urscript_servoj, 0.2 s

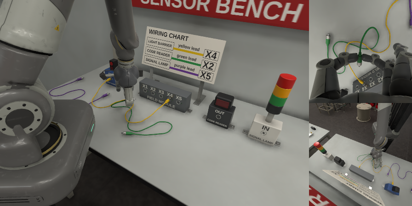R joints -36 26 31 127 -30 31 -26, 238 399 90, -2 9 -100, -20 98 9, 7, tips 0 -18 157, 30 100 174, 0 12 159, -30 95 177. Torso joints 812. Base. Camera 310 -327 568, 5 83 -56, 100 -4 3
servoj([-0.6257, 0.4608, 0.5446, 2.2236, -0.5277, 0.5483, -0.4544])
rq_move(244)
set_thumb([0.000, -0.018, 0.157])
set_index([0.030, 0.100, 0.174])
set_middle([0.000, 0.012, 0.159])
set_ring([-0.030, 0.095, 0.177])
set_torso([0.812])
set_base([0.000, 0.000, 0.0000])

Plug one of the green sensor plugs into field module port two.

servoj([-0.4627, 0.5363, 0.6680, 2.1818, -0.5556, 0.5465, -0.7867])
rq_move(255)
set_thumb([0.000, -0.004, 0.149])
set_index([0.030, 0.095, 0.176])
set_middle([0.000, -0.008, 0.146])
set_base([0.000, 0.000, 0.0001])
